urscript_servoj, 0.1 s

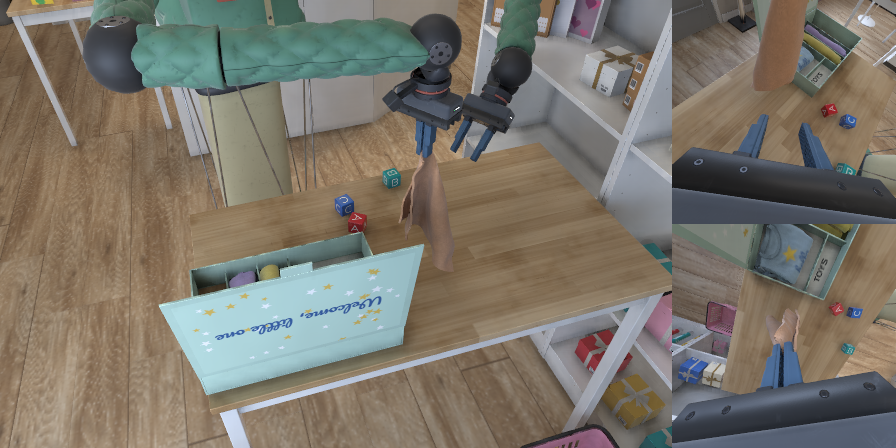R joints 94 14 -92 86 -87 89 139, 802 137 377, 0 0 -100, -92 -40 0, 3. L joints 74 73 -90 115 108 -40 -43, 701 317 247, 26 -66 -71, -93 -36 0, 44. Torso joints 836. Base. Camera 1492 -335 962, -67 28 -68, 42 91 -4
servoj([1.6411, 0.2369, -1.6132, 1.5050, -1.5103, 1.5465, 2.4223]) # right
rq_move(248) # right
servoj([1.2844, 1.2827, -1.5629, 2.0024, 1.8848, -0.6946, -0.7461]) # left
rq_move(154) # left
set_torso([0.836])
set_base([0.000, 0.000, 0.0000])

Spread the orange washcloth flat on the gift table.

servoj([1.6447, 0.2360, -1.6101, 1.5036, -1.5047, 1.5518, 2.4300]) # right
rq_move(254) # right
